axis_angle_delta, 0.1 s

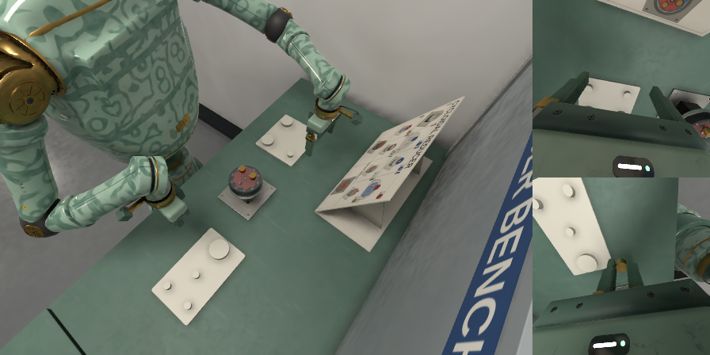R 235 -220 114, 1 -1 -100, -96 28 -1, 19. L 493 186 112, 0 0 -100, -27 -96 0, 108. Base. Camera 582 -405 806, -22 49 -84, 91 41 -1

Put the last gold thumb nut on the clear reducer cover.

right position: 2.9 4.9 1.4; rotation: 0.13 0.08 0.99 6.6; gripper: 0.9
left position: 0.0 0.0 0.0; rotation: -0.49 0.83 0.26 0.2
base: 0.0 0.0 0.0
